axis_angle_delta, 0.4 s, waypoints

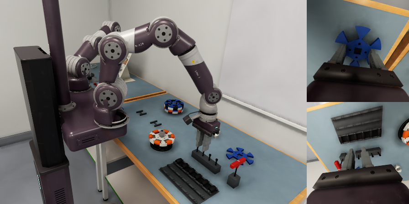R 350 -393 164, 0 0 -100, 1 100 0, 23. L 309 323 32, 0 0 -100, 0 100 0, 66. Base. Camera -246 -859 669, 54 73 -41, 81 -58 4

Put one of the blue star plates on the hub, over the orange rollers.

right position: 0.0 -0.1 -0.1
left position: 1.8 -14.9 3.8; rotation: -0.66 0.66 -0.36 0.2; gripper: 5.6
base: 0.0 0.0 0.0
